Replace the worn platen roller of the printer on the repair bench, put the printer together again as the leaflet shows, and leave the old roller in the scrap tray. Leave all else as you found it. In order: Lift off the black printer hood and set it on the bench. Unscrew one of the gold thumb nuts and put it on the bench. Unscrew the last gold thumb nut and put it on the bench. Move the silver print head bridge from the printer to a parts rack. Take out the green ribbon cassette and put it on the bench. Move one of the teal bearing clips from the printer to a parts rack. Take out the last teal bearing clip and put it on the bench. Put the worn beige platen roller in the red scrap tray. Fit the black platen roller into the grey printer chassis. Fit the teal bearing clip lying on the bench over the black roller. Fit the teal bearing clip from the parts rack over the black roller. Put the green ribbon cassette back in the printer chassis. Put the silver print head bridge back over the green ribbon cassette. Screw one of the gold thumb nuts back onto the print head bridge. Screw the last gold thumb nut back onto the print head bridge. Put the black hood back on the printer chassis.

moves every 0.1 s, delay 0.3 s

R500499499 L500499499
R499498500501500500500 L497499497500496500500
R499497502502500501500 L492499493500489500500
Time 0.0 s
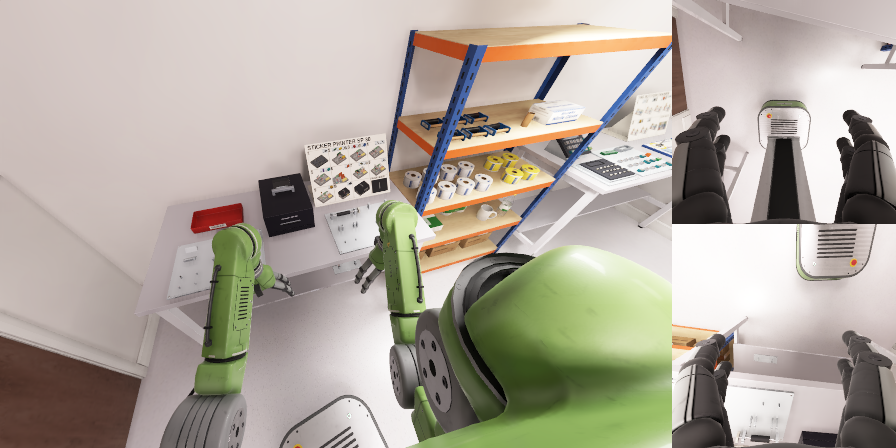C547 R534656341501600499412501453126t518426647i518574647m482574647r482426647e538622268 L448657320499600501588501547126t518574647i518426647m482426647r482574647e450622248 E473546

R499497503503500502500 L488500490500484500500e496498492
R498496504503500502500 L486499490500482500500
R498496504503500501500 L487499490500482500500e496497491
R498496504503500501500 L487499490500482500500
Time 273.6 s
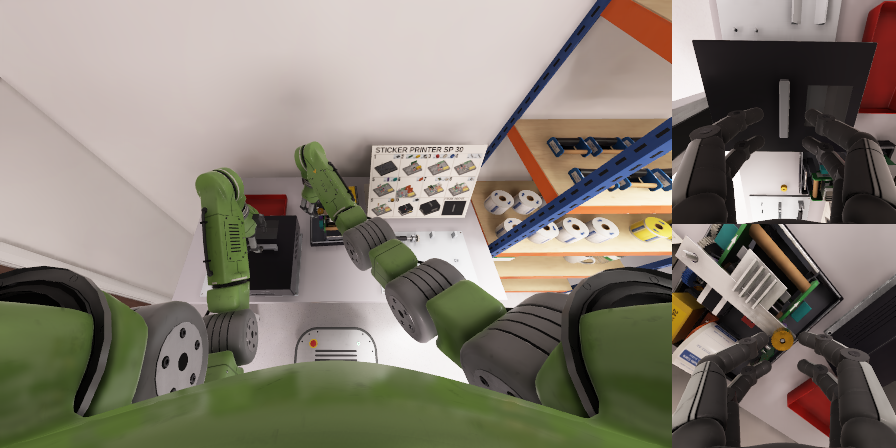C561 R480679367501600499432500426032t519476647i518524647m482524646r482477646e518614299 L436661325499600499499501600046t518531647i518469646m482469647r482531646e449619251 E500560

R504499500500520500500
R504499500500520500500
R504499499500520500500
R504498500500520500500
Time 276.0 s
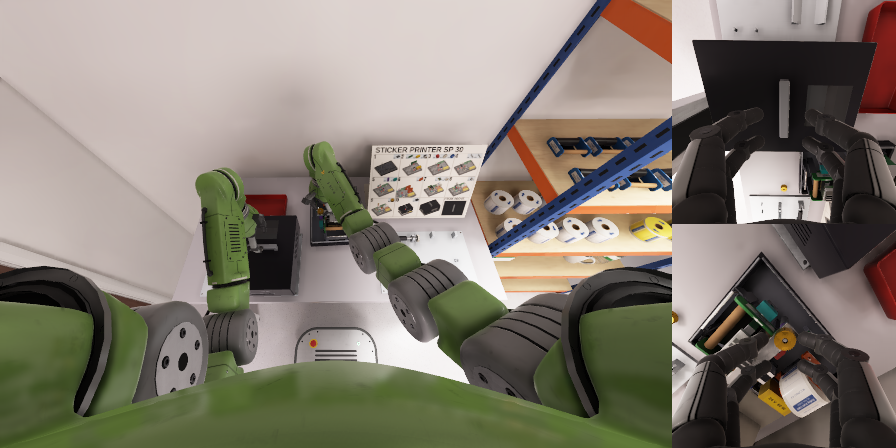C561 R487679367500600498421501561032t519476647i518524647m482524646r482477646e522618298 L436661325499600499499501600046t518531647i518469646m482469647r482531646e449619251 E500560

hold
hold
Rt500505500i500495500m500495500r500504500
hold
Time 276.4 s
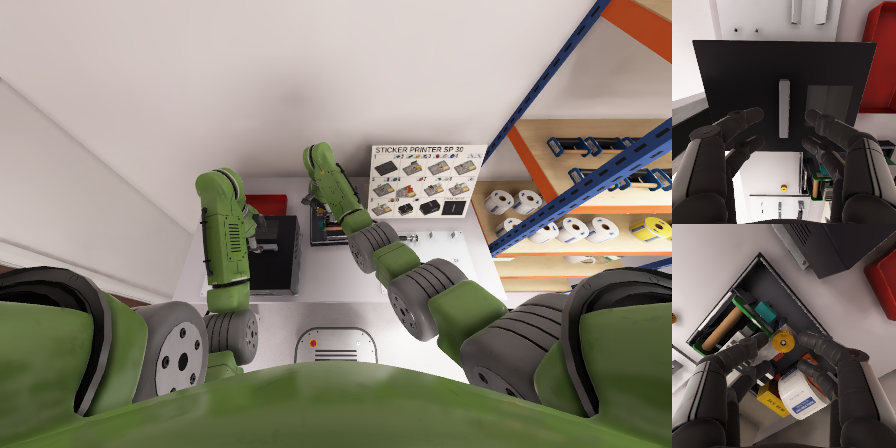C561 R486679367500600498421501561032t519476647i518524647m482524646r482477646e521618298 L436661325499600499499501600046t518531647i518469646m482469647r482531646e449619251 E500560

R500499499t500505500i500494500r500504500
Rt500505500i500494500m500495500r500504500
Rt500501500i500494500r500504500
Ri500499499m500495500r500504500
Rm500495500r500504500
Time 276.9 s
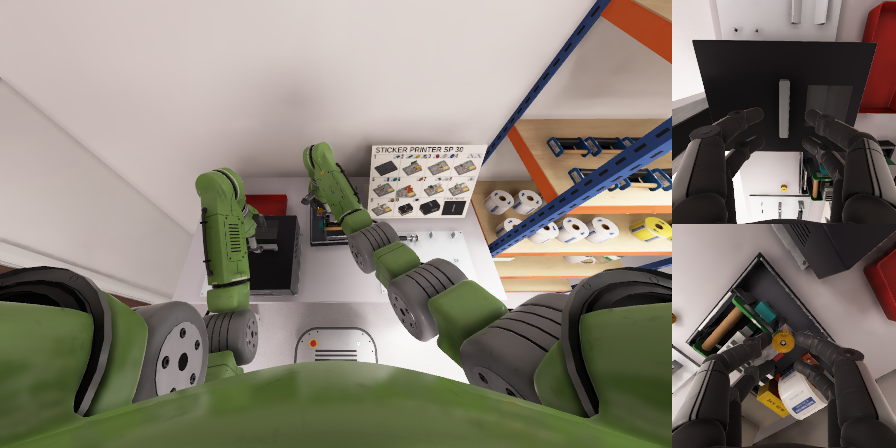C561 R486679368500600498421501561022t519480647i518519647m482519646r482481646e521618298 L436661325499600499499501600046t518531647i518469646m482469647r482531646e449619251 E500560

Rt500501499i500500499m500495500r500504500
Rm500495500r500504500
Rm500495500r500504500
Rm500495500r500504500
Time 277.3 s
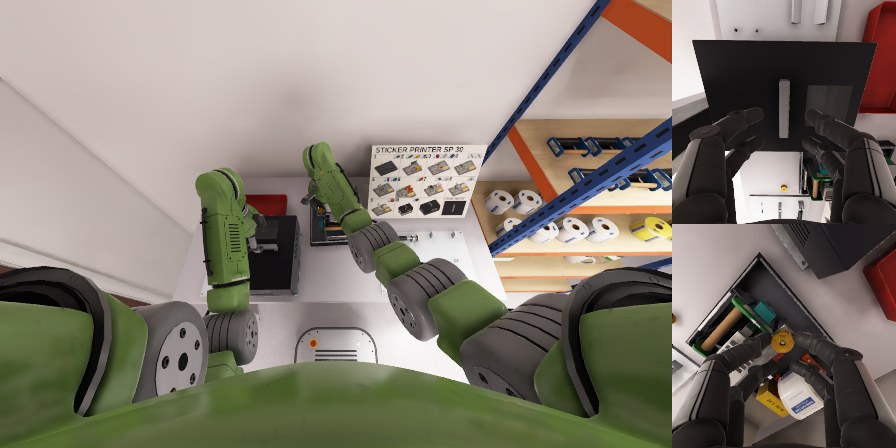C561 R486679368500600498421501561022t519480647i518518647m482513647r482485646e521618298 L436661325499600499499501600046t518531647i518469646m482469647r482531646e449619251 E500560

Rm500495500r500504500
Rm500496500r500504500
Rr500504500
Rr500505500
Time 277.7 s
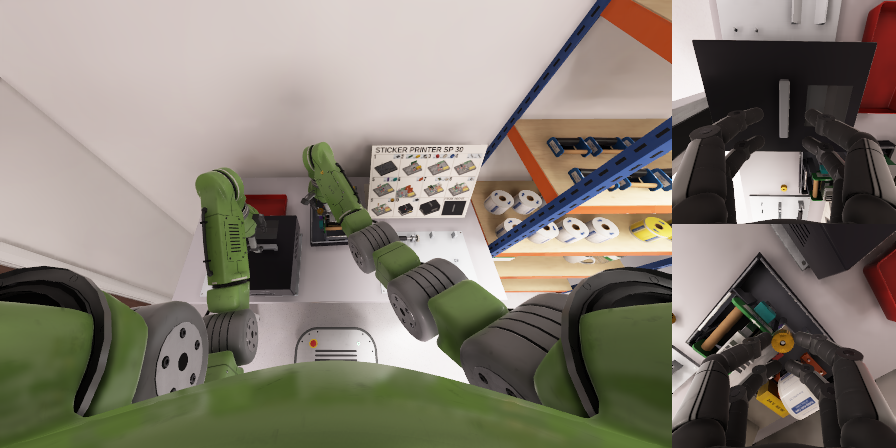C561 R486679368500600498421501561022t519480647i518518647m482508647r482490646e521618298 L436661325499600499499501600046t518531647i518469646m482469647r482531646e449619251 E500560

Rt500504499i500495499m500494498r500504498
Rt500508497i500489496m500489494r500509495
Rt500510497i500487495m500486493r500511494
Rt500509497
hold
Ri500488496
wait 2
R501499499501496500500
R499499500501488500500
R498499500500482500500
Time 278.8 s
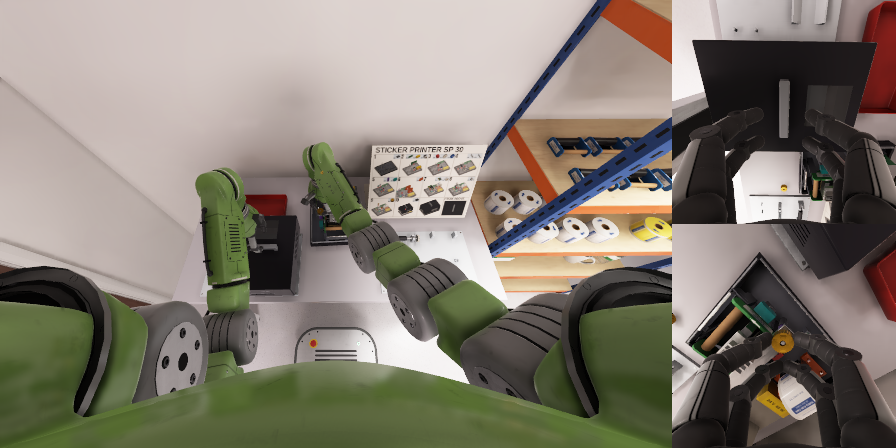C561 R486680367500600498421501561019t519481646i518517646m482504646r482493646e521618298 L436661325499600499499501600046t518531647i518469646m482469647r482531646e449619251 E500560

R498499500500480500500
R498499500500480500500
R498499500500480500500
R498499500500480500500
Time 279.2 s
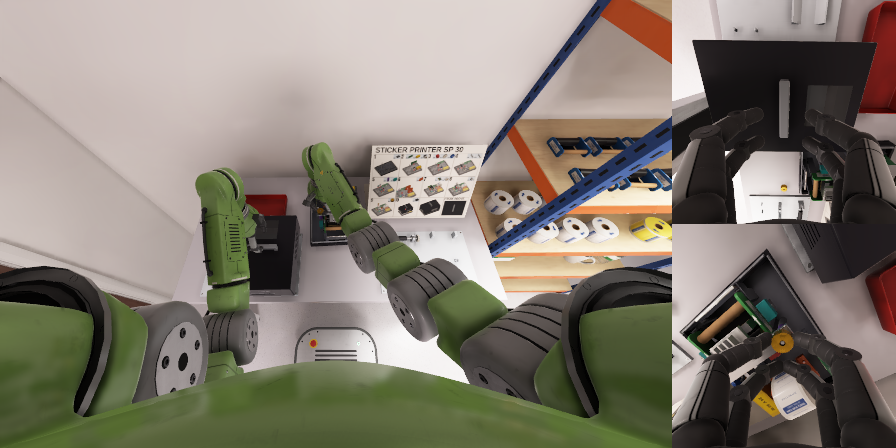C561 R485680368500600499413501549019t519481646i518517646m482504646r482493646e521617299 L436661325499600499499501600046t518531647i518469646m482469647r482531646e449619251 E500560

R498498500500481500500
R498498500500481500500
R497499499500480500500
R497499499500480501500
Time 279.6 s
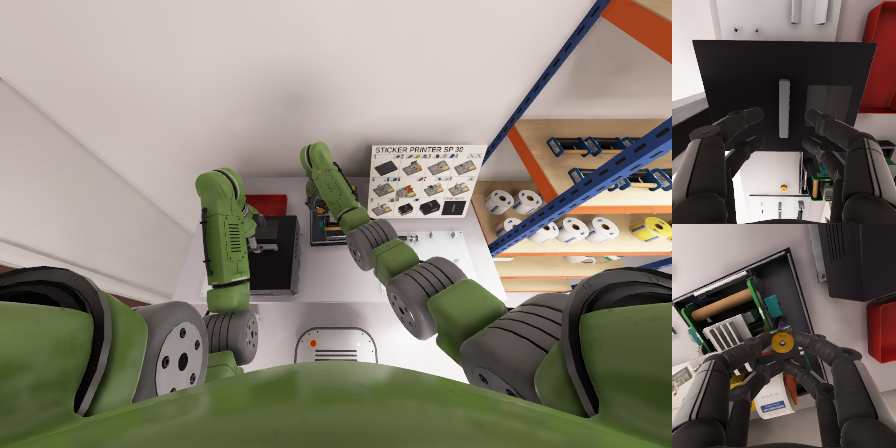C561 R484680368501600499403501522019t519481646i518517646m482504646r482493646e520616299 L436661325499600499499501600046t518531647i518469646m482469647r482531646e449619251 E500560

R498499499500480501500
R498498499501480500500
R498498498501480500500
R497499498500480500500
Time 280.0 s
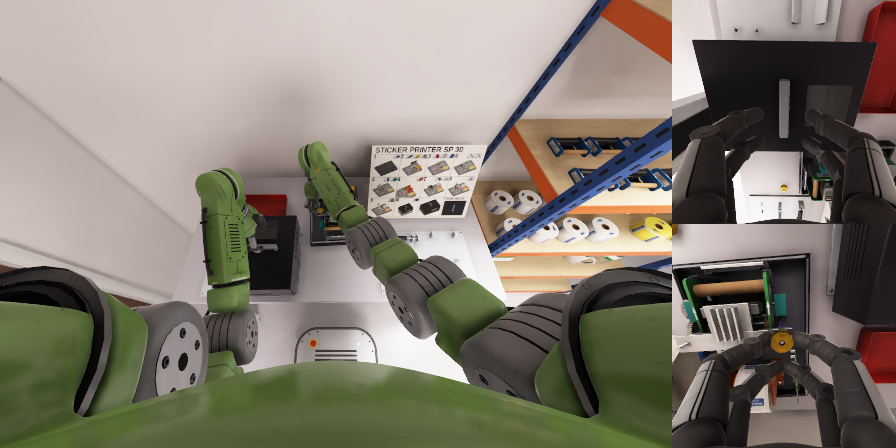C561 R483680368501600499400501494019t519481647i518516646m482504646r482493646e519615300 L436661325499600499499501600046t518531647i518469646m482469647r482531646e449619251 E500560

R498499499500481500500
R498499498500481500500
R498499498500480500500
R497499498500480500500
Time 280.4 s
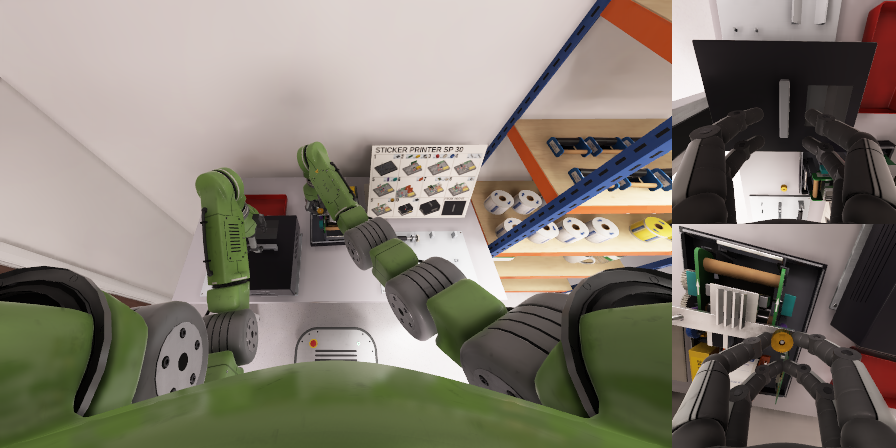C561 R482679368501600499406501466019t519481647i518516646m482504646r482493646e519615300 L436661325499600499499501600046t518531647i518469646m482469647r482531646e449619251 E500560

R497499498500480500500
R498499497500480501500
R498499497500480501500
R497499497501480500500
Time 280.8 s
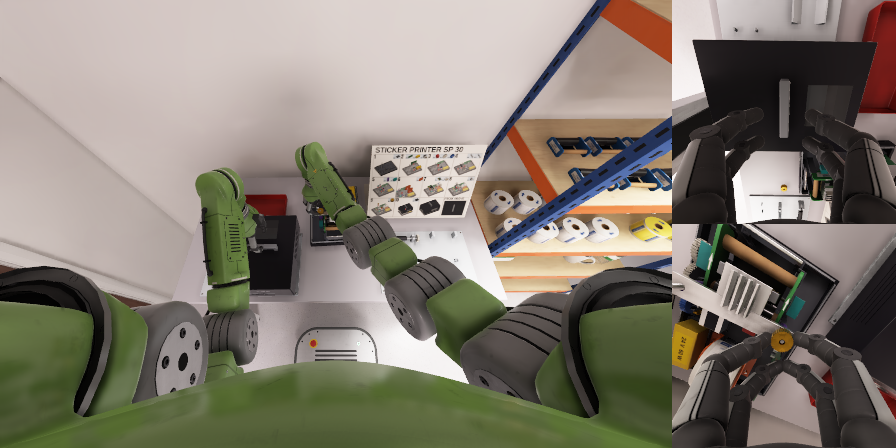C561 R481680368501600499419501441019t519481647i518516646m482504646r482493646e518614300 L436661325499600499499501600046t518531647i518469646m482469647r482531646e449619251 E500560

R497499497501480500500
R498499497500480500500
R498499496500481500500
R498499496500481500500
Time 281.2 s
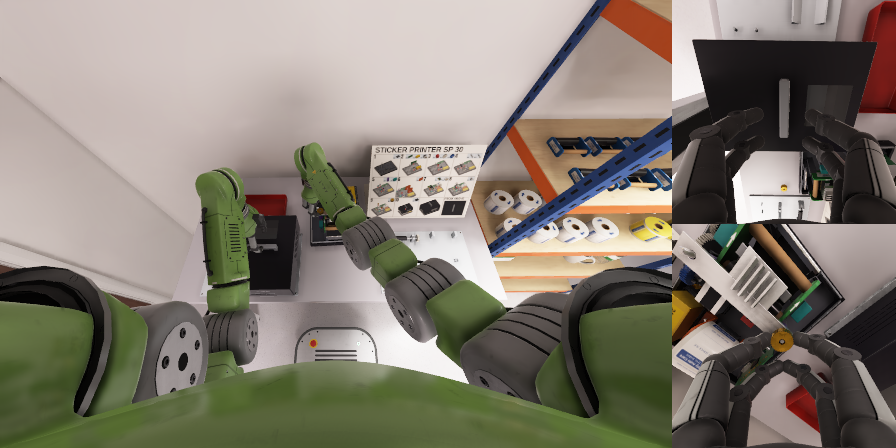C561 R480679367501600500439501421019t519481647i518516646m482504646r482493646e518614299 L436661325499600499499501600046t518531647i518469646m482469647r482531646e449619251 E500560

R498499496500480500500
R498499496500480500500
R498499496500480500500
R499499496500480501500
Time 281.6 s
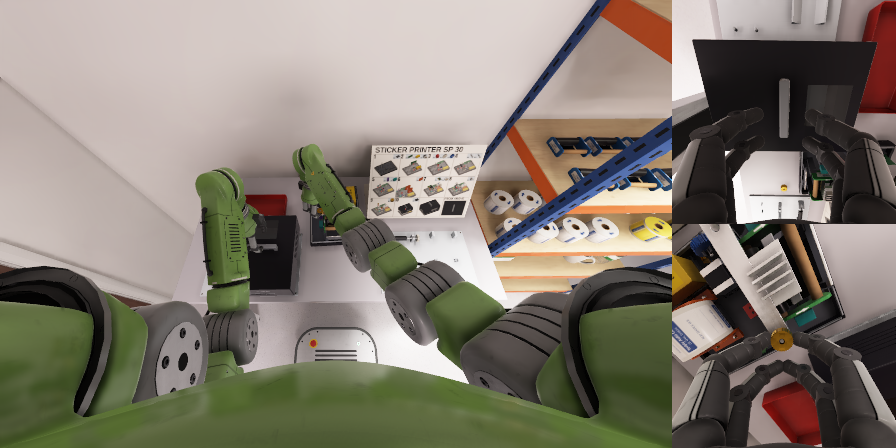C561 R479679365501600500463501407019t519481647i518516646m482504646r482493646e517614298 L436661325499600499499501600046t518531647i518469646m482469647r482531646e449619251 E500560

R499499496500480501500
R499499496500480500500
R499499496500480500500
R499499495500480500500
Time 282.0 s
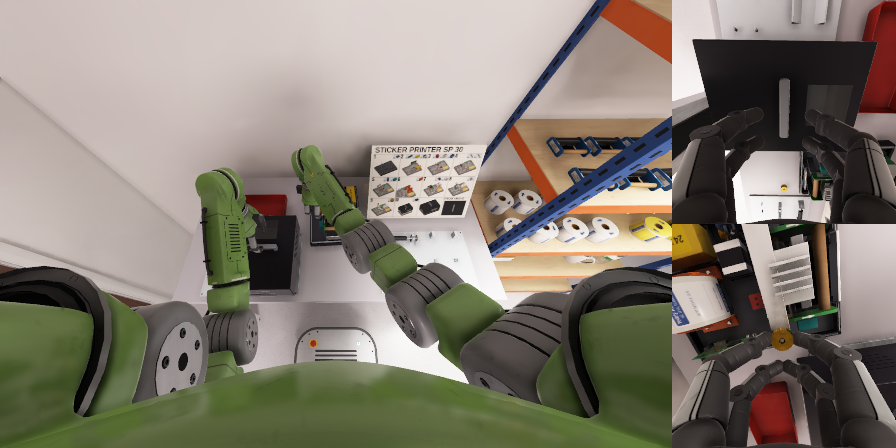C561 R479680364501600501491501400019t519481647i518516646m482504646r482493646e517615297 L436661325499600499499501600046t518531647i518469646m482469647r482531646e449619251 E500560

R500499496500480500500
R500499496500480500500
R500499495500480501500i501488496
R501499495500480501500t499508497i501487495
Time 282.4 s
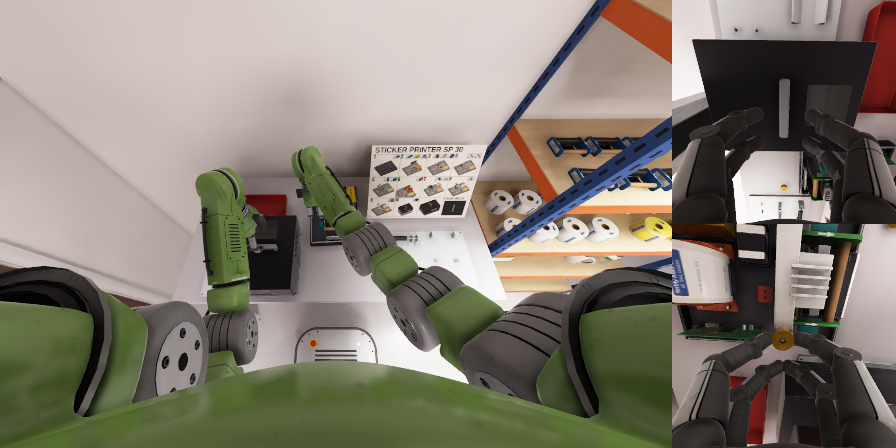C561 R479679363501600501520501402019t519481646i518517646m482504646r482493646e518615296 L436661325499600499499501600046t518531647i518469646m482469647r482531646e449619251 E500560

R501500495500480500500i501487495
R501500496500480500500i501487495
R501499496500480500500i501487495
R501499496500481500500i501487495
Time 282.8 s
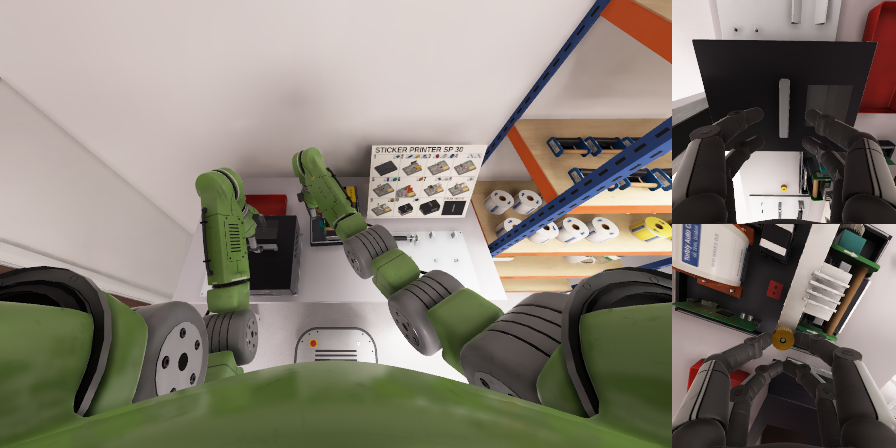C561 R479679362500600501546501411019t519482646i518517647m482504646r482493646e518616295 L436661325499600499499501600046t518531647i518469646m482469647r482531646e449619251 E500560

R501500496500481500500i501487495
R502499496500480501500i501487495
R502499496500480501500i501487495
R502499496500480500500i501487495
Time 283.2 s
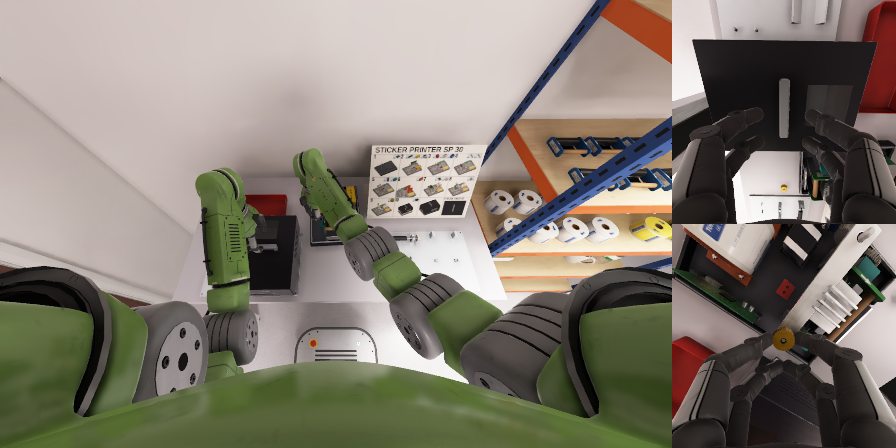C561 R480679361500600501569501428019t518482646i518518647m482504646r482493646e519617294 L436661325499600499499501600046t518531647i518469646m482469647r482531646e449619251 E500560

R502499497500480500500i501487495
R502499497500480500500i501487496
R502499497500480500500i501486496
R503499497500480500500i501486495
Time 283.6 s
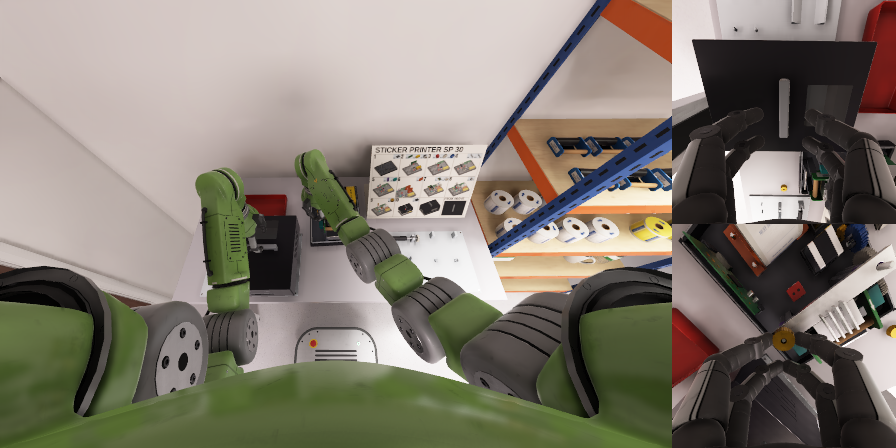C561 R481679360500600501587501450019t518482646i518518646m482504646r482493646e520617293 L436661325499600499499501600046t518531647i518469646m482469647r482531646e449619251 E500560

R503499497500480500500t500506498i501486495
R503500497500480500500i501485495
R503500497500480500500i501486495
R502499498500484500500
